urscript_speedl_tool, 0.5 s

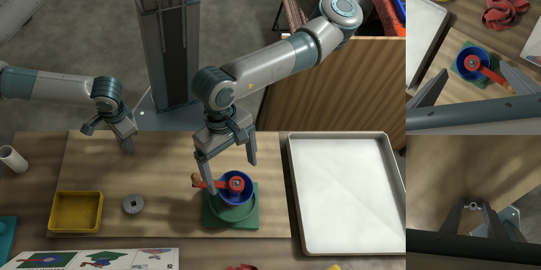R -220 925 487, 0 100 0, -67 0 74, 41. L 89 753 315, 21 93 -29, -80 0 -60, 116. Base. Camera 958, 2 87 49, 100 -2 0

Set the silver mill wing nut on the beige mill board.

speedl(in_tool([0.000, 0.001, 0.000, 0.00, 0.00, 0.00]), a=5) # right
rq_move(132) # right
speedl(in_tool([0.001, 0.000, 0.000, 0.00, 0.00, 0.00]), a=5) # left
rq_move(24) # left
set_base([0.000, 0.000, 0.000])
